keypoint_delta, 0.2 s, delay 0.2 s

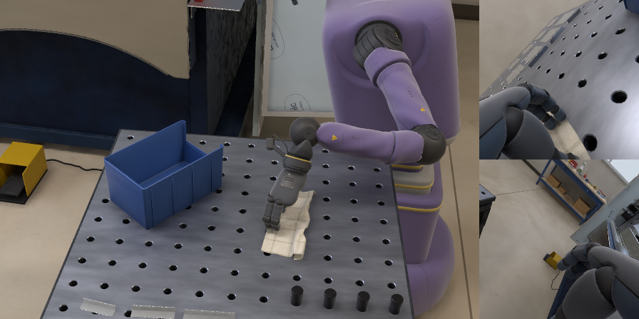R 124 766 1779, 0 100 0, -98 0 18, 83, tips 17 -11 104, 26 92 107, 7 92 107. L 106 999 1108, -1 100 1, 39 -1 92, 44, tips 17 -10 106, 26 -70 106, 7 -70 106. Camera 1815, 1 60 80, 100 -2 0

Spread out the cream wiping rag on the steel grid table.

R500500500500500500500499500 L457501492502499504498500496t500500500i500499501m500499501
